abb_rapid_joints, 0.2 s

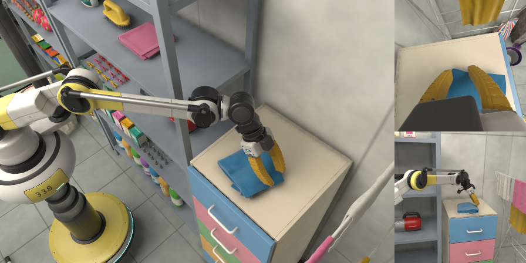R joints -42 71 98 -18 65 42, 752 549 1064, 50 7 -86, 7 -100 -4, 41. Torso joints 215. Camera 1016 84 1927, -51 37 -78, 67 74 -8
MoveAbsJ [-41.9,70.6,98.4,-18.3,65.1,42.4], vmax, fine, tool0;
g_MoveTo 40.8;
Set_torso [215.4];

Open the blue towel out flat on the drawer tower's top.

MoveAbsJ [-42.3,71.5,97.8,-19.7,66.1,45.9], vmax, fine, tool0;
g_MoveTo 45.0;
